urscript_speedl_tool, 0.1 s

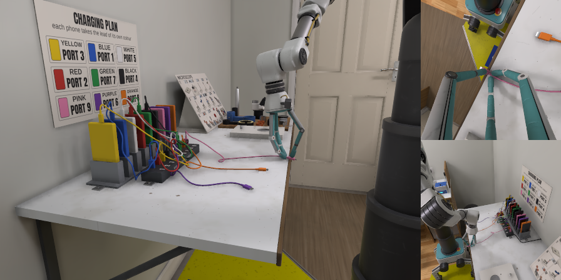R 239 272 847, 18 98 -7, -91 19 37, 11, tips 0 -18 200, 8 4 200, -8 5 199. Base. Camera 286, 0 25 97, 100 2 0

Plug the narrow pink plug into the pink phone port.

speedl(in_tool([0.000, 0.000, 0.000, 0.00, 0.00, 0.00]), a=5)
rq_move(240)
set_thumb([0.000, 0.000, 0.000])
set_index([0.000, 0.000, 0.000])
set_middle([0.000, 0.000, 0.000])
set_base([0.000, 0.000, 0.00])
